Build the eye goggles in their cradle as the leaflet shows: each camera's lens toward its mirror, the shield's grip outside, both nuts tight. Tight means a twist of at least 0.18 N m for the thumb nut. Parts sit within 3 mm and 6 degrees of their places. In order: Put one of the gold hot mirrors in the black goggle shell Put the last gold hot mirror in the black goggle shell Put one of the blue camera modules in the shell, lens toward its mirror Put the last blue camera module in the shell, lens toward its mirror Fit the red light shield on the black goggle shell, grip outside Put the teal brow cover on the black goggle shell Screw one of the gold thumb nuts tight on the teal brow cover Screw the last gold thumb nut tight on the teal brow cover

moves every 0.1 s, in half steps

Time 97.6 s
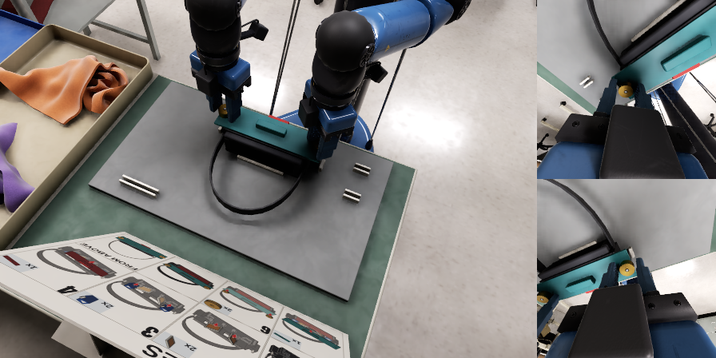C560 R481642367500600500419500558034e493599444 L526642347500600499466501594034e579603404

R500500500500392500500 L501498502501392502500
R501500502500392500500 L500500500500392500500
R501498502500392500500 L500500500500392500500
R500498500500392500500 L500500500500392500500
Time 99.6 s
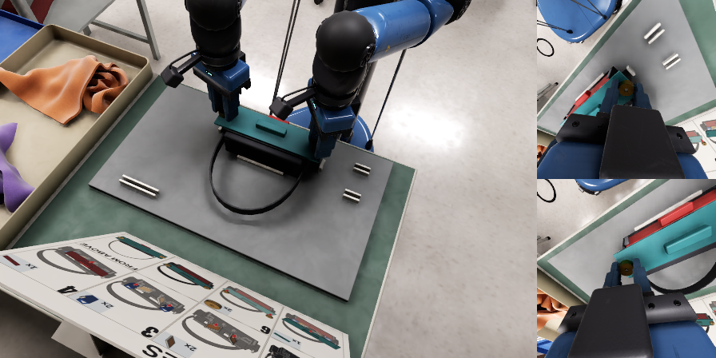C560 R481642367500600500574500433023e493599444 L526642347500600500523500403023e579603404

hold
hold
hold
R500500500500516500500 L501500502500516500500
R500500500500542500500 L501500502500544500500
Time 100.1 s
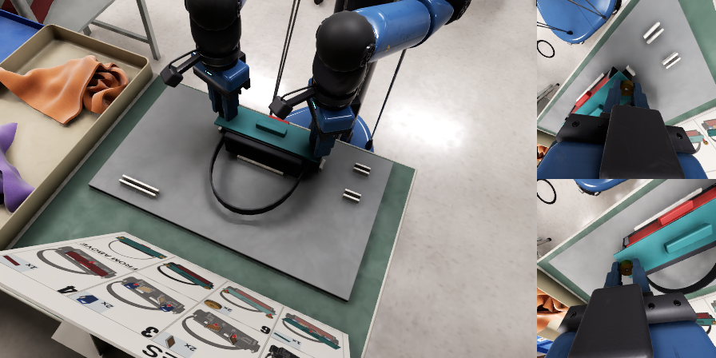C560 R481642367500600500571500430022e493599444 L526642347500600500518500402022e579603404

R500500500500568500500 L501500502500570500500
R500500500500588500500 L500500500500592500500
R500500500500598500500 L500500500500604500500
R500500500500602500500 L500500500500608500500
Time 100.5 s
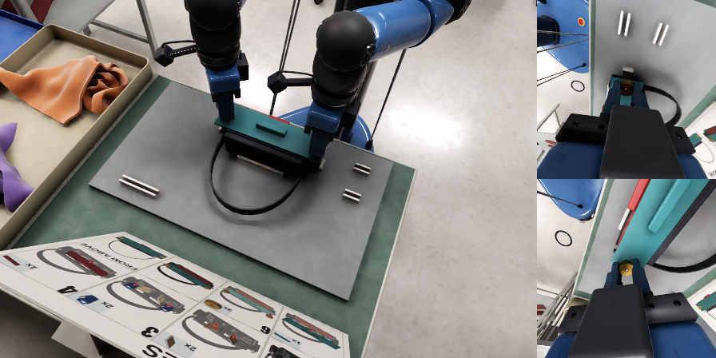C560 R481642367500600500516500401022e493599444 L526642347500600500454500411022e579603404

R500500500500604500500 L500500500500608500500
R500500500500604500500 L499500498499608498500
R500500500500604500500 L499500498499608498500
R500500500500604500500 L499500498500608500500
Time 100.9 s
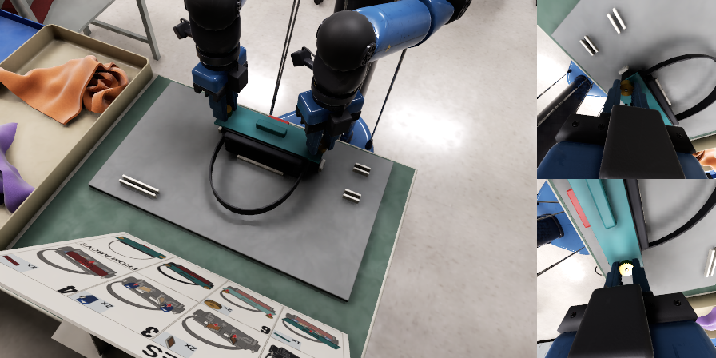C560 R481642367500600500449500414022e493599444 L526642347500600499407500464022e579603404

R500500500500604500500 L499500498500608500500
R500500500500604500500 L499500498500608500500
R500500500500604500500 L497500500499608498500
R500500500500604500500 L497500500499608498500
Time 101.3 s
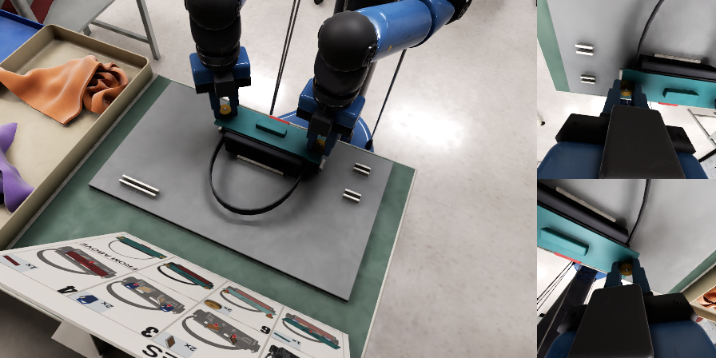C560 R481642367500600500403500476022e493599444 L526642347500600500410500544022e579603404

R500500500500604500500 L497500500500610500500
R500500500500604500500 L496500501500610500500
R500500500502604499500 L496500501499608498500
R500500500502602499500 L496500501499608498500
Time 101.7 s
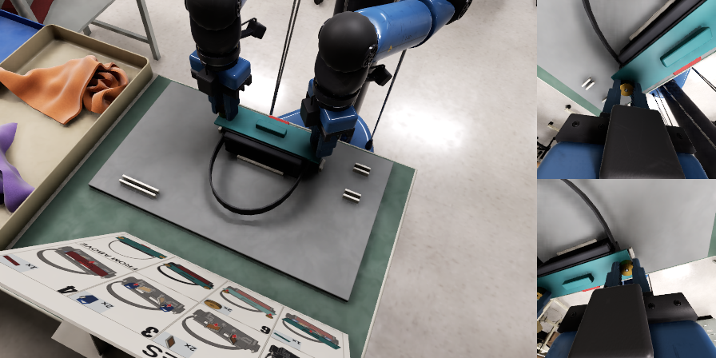C560 R481642367500600500421500561022e493599444 L526642347500600499482500598022e579603404

R500500500500602500500 L495500504500610500500
R500500500500604500500 L495500504500610500500
R500500500500604500500 L495500504500608500500
R500500500500604500500 L495500504500608500500
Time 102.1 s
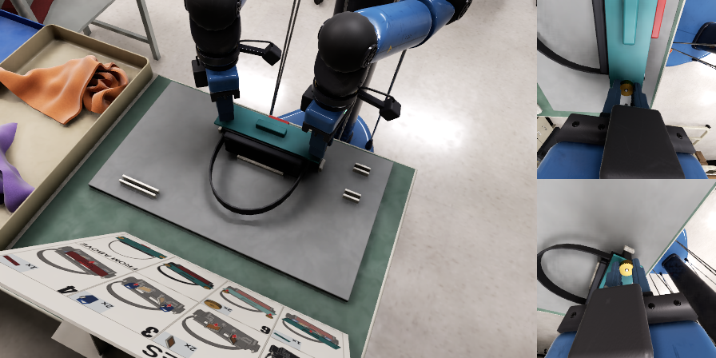C560 R481642367500600500478500598022e493599444 L526642347500600499552501585022e579603404

R500500500500596500500 L495500504500600500500
R500500500500580500500 L495500504500584500500
R500500500500554500500 L495500504500558500500
R500500500500526500500 L498500504500528500500
